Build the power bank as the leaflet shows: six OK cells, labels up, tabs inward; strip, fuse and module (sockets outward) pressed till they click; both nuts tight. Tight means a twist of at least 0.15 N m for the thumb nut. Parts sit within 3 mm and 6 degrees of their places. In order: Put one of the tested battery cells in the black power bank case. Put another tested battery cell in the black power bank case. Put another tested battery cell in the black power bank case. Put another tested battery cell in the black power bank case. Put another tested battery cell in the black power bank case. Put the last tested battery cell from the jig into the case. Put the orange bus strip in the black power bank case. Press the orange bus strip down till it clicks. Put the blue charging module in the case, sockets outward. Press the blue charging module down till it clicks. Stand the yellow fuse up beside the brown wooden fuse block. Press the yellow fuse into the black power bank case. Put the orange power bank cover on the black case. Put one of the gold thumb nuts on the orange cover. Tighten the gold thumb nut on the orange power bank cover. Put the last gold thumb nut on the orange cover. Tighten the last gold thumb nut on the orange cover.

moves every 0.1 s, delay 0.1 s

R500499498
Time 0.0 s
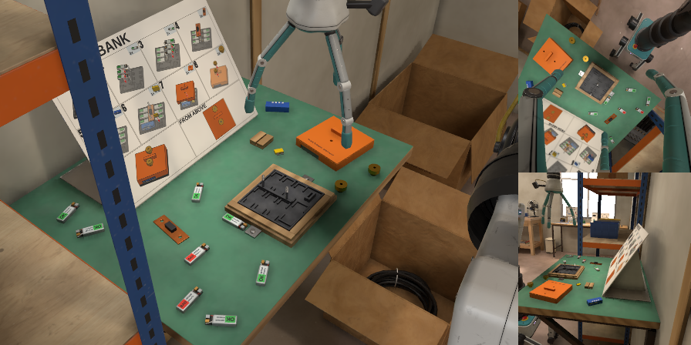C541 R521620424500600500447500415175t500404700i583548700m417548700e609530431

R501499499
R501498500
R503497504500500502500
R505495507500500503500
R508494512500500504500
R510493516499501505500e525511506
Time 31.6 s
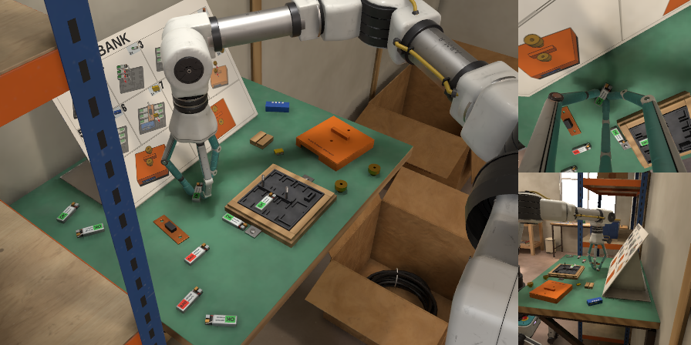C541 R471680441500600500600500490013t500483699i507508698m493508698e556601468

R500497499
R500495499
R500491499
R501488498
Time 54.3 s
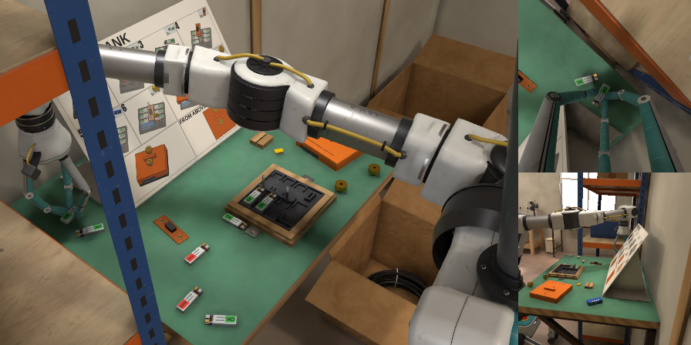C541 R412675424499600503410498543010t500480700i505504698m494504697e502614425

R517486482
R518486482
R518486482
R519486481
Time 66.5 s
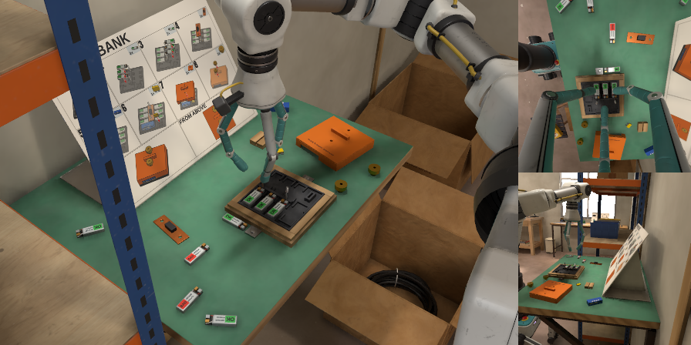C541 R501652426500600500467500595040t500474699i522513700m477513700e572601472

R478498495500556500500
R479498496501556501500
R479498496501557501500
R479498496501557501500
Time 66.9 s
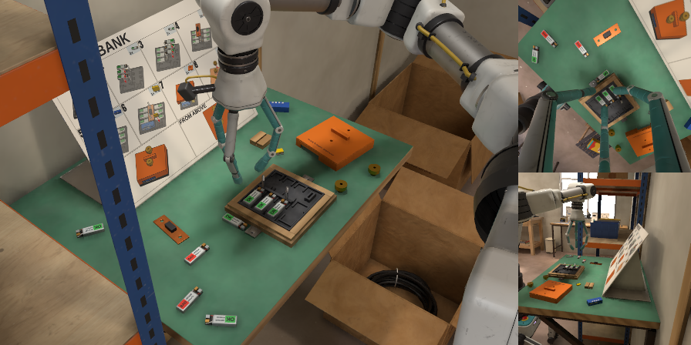C541 R493652425501600500535500594040t500474699i522513700m477513700e566599470

R478499494500557500500e484495494
R478500494500556500500
R477501493500556500500
R477501492501556500500
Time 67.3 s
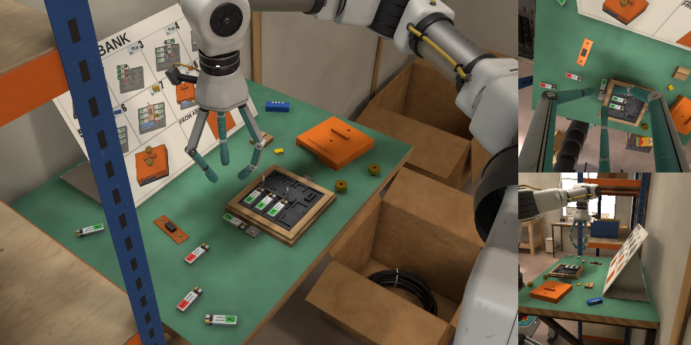C541 R486652424500600500583500556040t500474699i522513700m477513700e561598468

R476502491501557500500
R476502491501557500500
R476502490500557501500
R475502491500557501500
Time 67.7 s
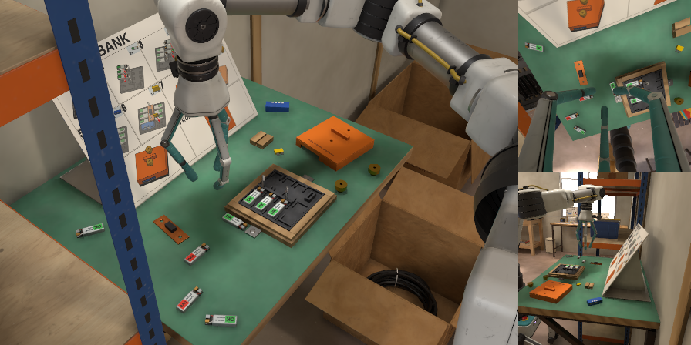C541 R478653422501600500600499498040t500474699i522513700m477513700e554597465

R475502491500556501500
R476501490500556500500
R476502490501556500500e480495488
R475503491501557500500
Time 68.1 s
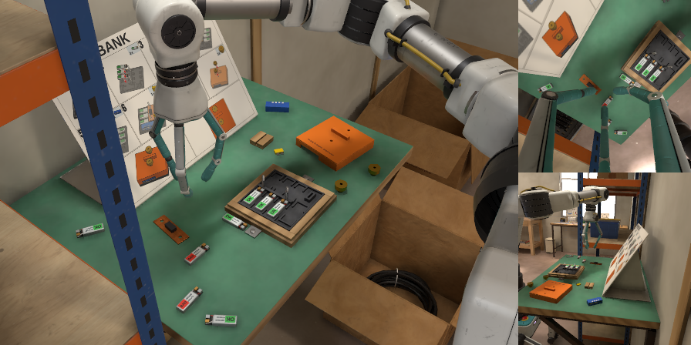C541 R470654419500600499581499441040t500474699i522513700m477513700e547597462

R474504491501557500500
R474505491500557501500
R474506492500556501500
R474507493500556501500
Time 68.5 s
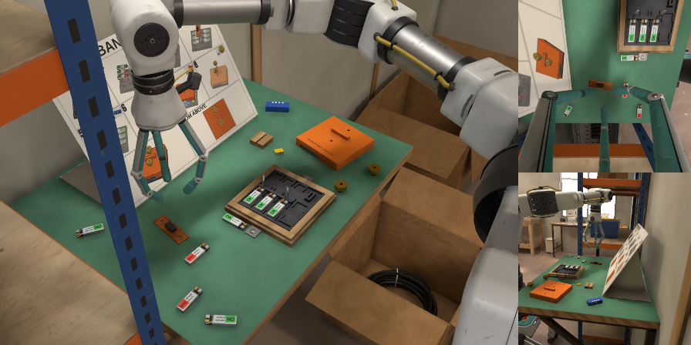C541 R462655417500600500532500405040t500474699i522513700m477513700e541595458

R474507493500556500500
R474507492500557500500
R474506492500557500500
R474506492501557500500
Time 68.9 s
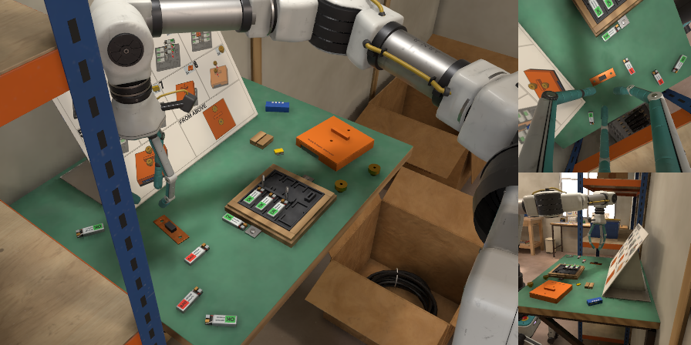C541 R454658415500600499471500404040t500474699i522513700m477513700e534596453

R474507493501556500500
R474508494501556500500
R474510496500551501500
R472512499500539501500
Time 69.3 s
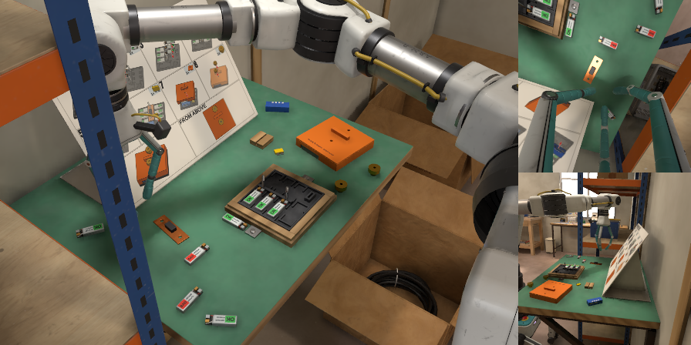C541 R445660413501600500421501438040t500474699i522513700m477513700e528597447

R470515503500525501500
R468518507501513501500
R468520509
R469521509
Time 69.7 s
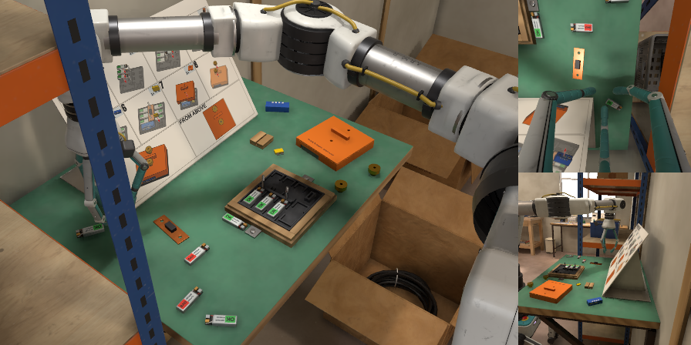C541 R437665414501600499407500462040t500474699i522513700m477513700e522599441

R473521508
R480520506
R487519505
R493516502
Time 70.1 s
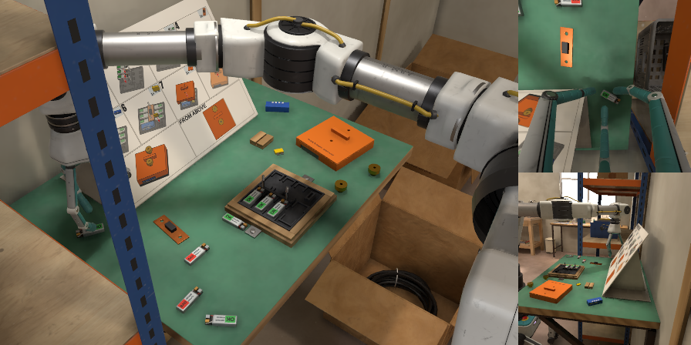C541 R428672417500600500407500464040t500474699i522513700m477513700e516602434

R497513500
R500509499500500500500
R500505499
R501502499
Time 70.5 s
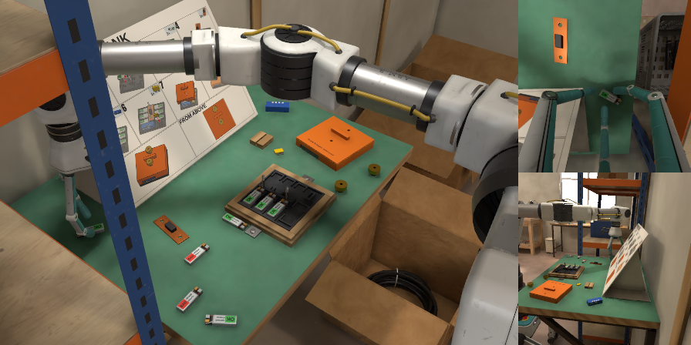C541 R426677418500600500407500464040t500474699i522513700m477513700e514605433

hold
hold
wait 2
R500500498
R500501498
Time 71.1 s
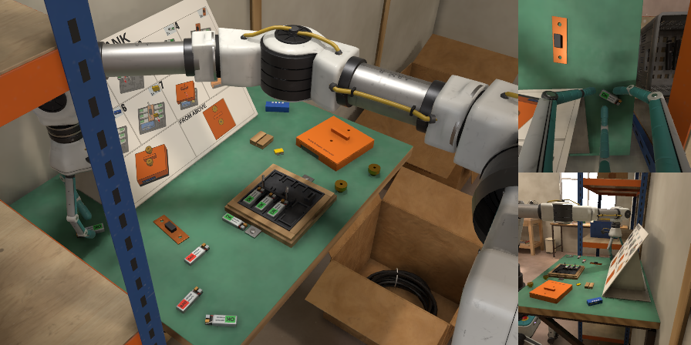C541 R426677418500600500407500464040t500474699i522513700m477513700e514605433

R501502498
R501503499
R501504499
R501505499
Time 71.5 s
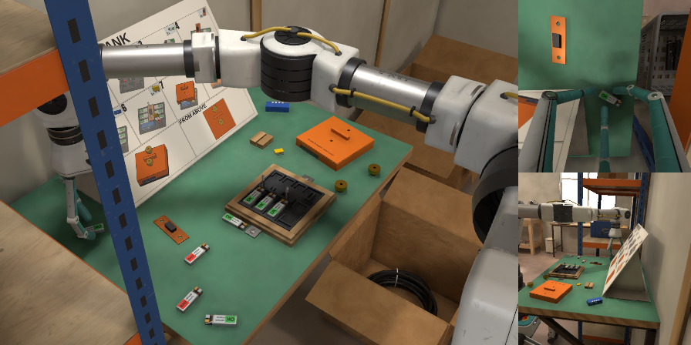C541 R426678418500600500407500464040t500474699i522513700m477513700e514605432

R501505498
R501504498
hold
hold
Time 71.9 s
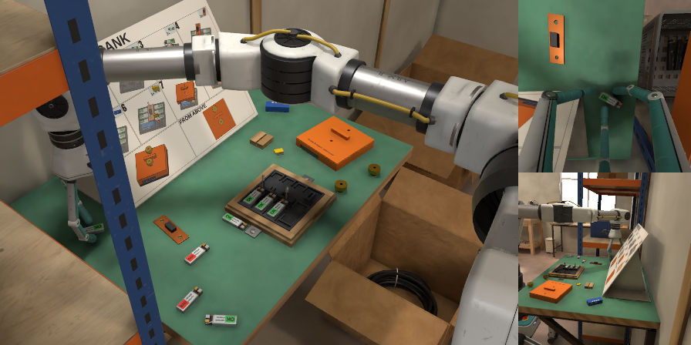C541 R426680418500600500407500464040t500474699i522513700m477513700e514606433

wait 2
Rt500505500i495497500m505497500
hold
Rt500505500i495497500m505497500
Rt500505500i495497500m505497500
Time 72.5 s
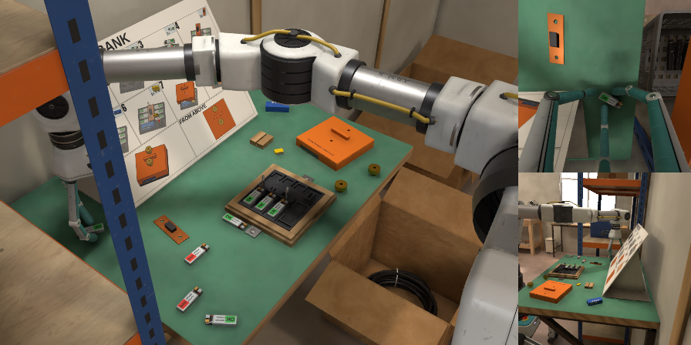C541 R426680418500600500407500464032t500478699i519511700m480511700e514607433

Rt500505500i495497500m505498500
Rt500505500i495497500m505497500
Rt500505500i495497500m505497500
Rt500505500i499500500m501499500
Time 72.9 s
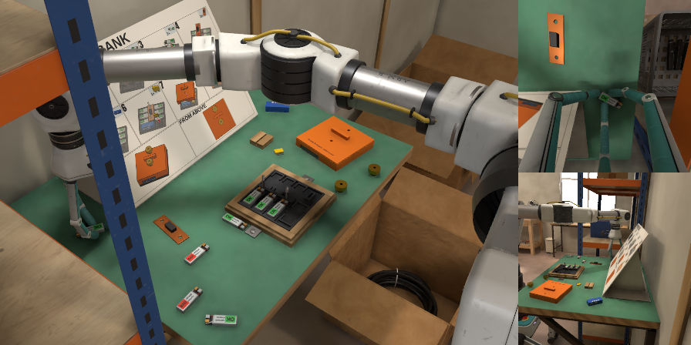C541 R426680418500600500407500464020t500484699i513507700m485508700e514607433

Rt500502499i495498498m505497498
Rt500504498i490494496m511494496
Rt500508497i485491494m516492494
Rt500509497i485493494
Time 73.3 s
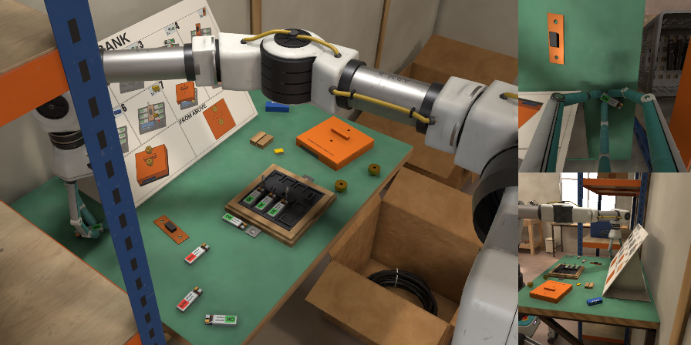C541 R426680418500600500407500464015t500487699i512506699m486507700e514607433

Rt500508497
Ri485495494
R500499499
hold
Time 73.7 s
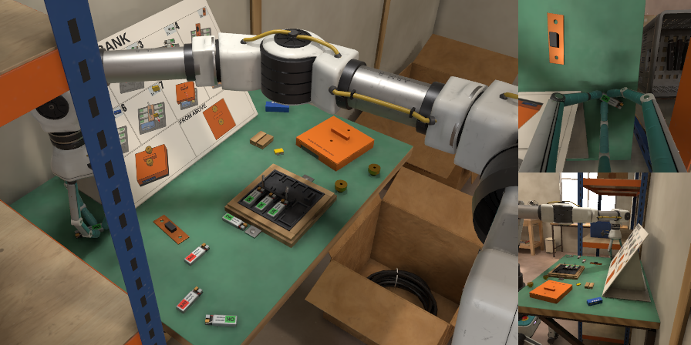C541 R426680418500600500407500464013t500488698i511505699m487506699e515607433

hold
Rm516494495
hold
R501499498
R501498498i484495495m515495495
R501496498
R502493498
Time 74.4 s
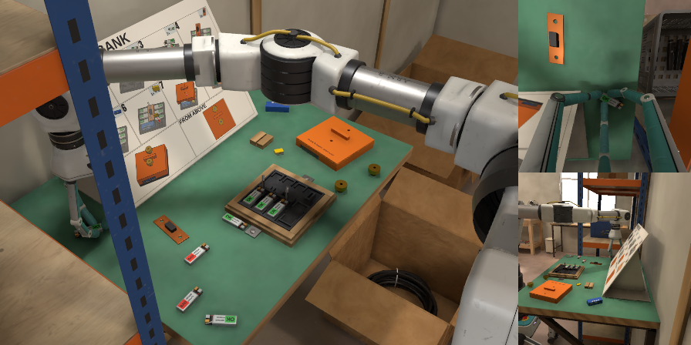C541 R426680418500600500407500464013t500488698i511506699m487507700e514607432

R503490497t500506498i484495494m516495494
R504487495
R506484494
R508482492
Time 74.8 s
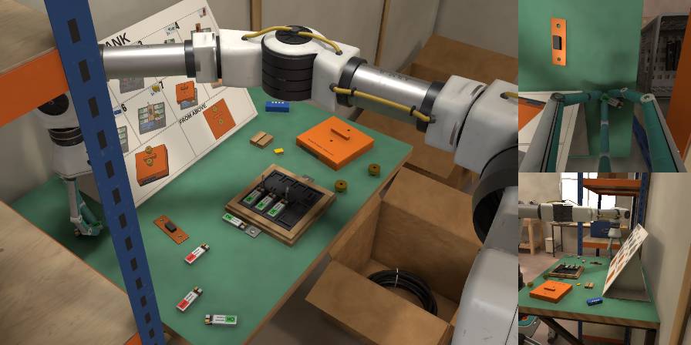C541 R427678417500600500407500464013t500489698i511506699m487507699e515605433

R511480491
R514480490
R517480491
R521481492500499500500
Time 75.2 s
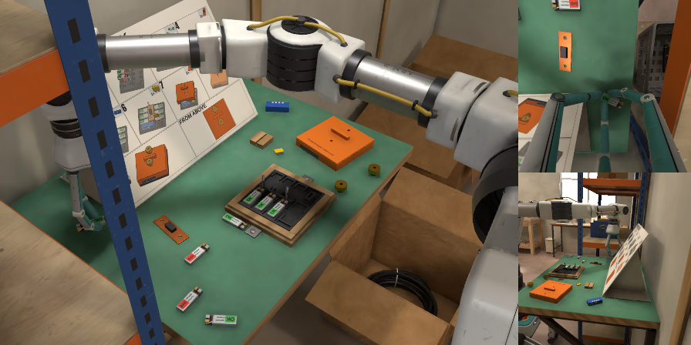C541 R430672415500600500407500464013t500489698i511506699m487507699e517603436

R527483495500497500500
R533485498500495500500t500505499i484496494
R538487501500493499500
R541488502500492499500
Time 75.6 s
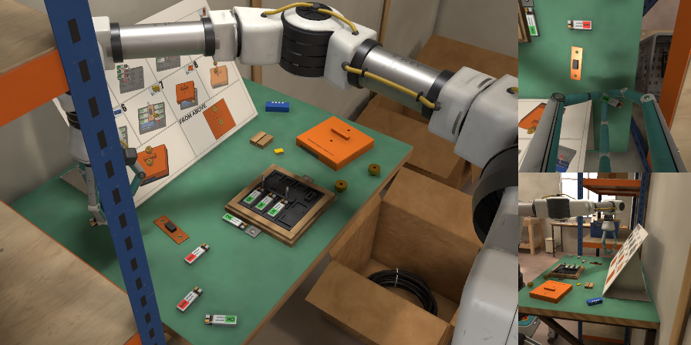C541 R438667414499600500408499461014t500488698i511506699m487507699e522600442

R542490503499492499500
R542490505499492499500
R541491508499492499500t500504498m517496494
R540492511500492499500
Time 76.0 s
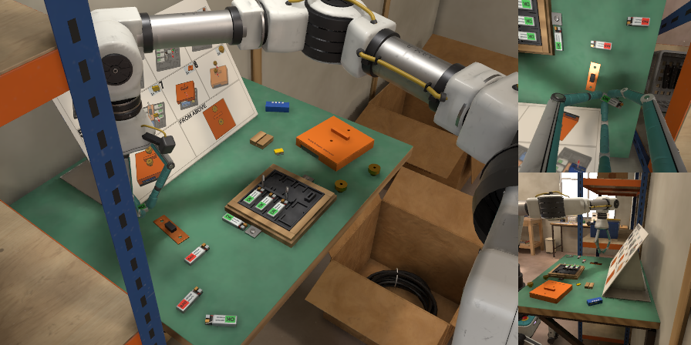C541 R450664415500600500411500454014t500488698i511506699m487507699e531599451

R539494514500493499500t500504499
R538497517500493500500i483496494
R538498519500493500500e537498523
R538499520500493500500e536500521
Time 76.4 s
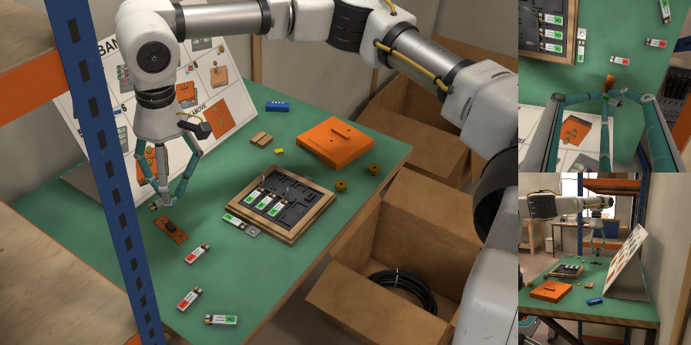C541 R462663419500600500415500447014t500488698i511506699m487508699e542599459

R538498519500493499500e537501520
R538497518500493499500e536503518
R538497518500493499500e538502517
R538497519500493499500
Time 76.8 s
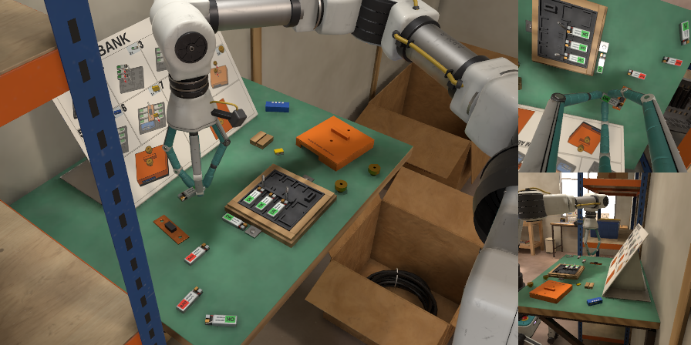C541 R475662427500600500420500439014t500488698i511506699m487508699e553599465

R538498519500493499500t500503499
R538499519500493499500i483497494
R538499519500493500500
R538498519500493500500
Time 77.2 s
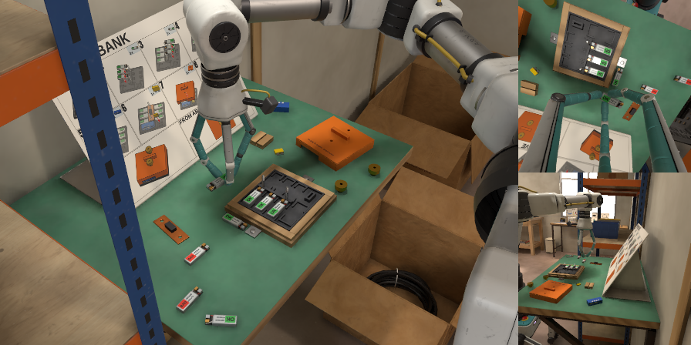C541 R487662433500600500425500433014t500488698i511507699m487508699e566599470

R539498519500493500500
R539498519500493499500
R538499519500493499500
R538500519500492499500
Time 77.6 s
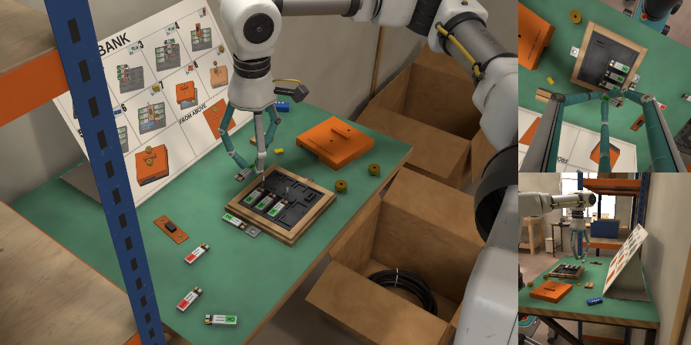C541 R498662439500600499430499429014t500488698i511507699m487508699e579600473

R536502517501493499500
R533503515501493500500
R527506510500495500500
R521510505
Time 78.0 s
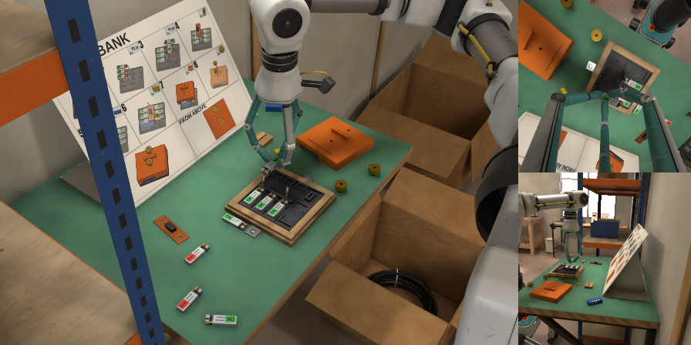C541 R509663445500600500436500423014t500488698i511507699m487508699e592601475

R514514500
R509517497
R504517495
R501516495
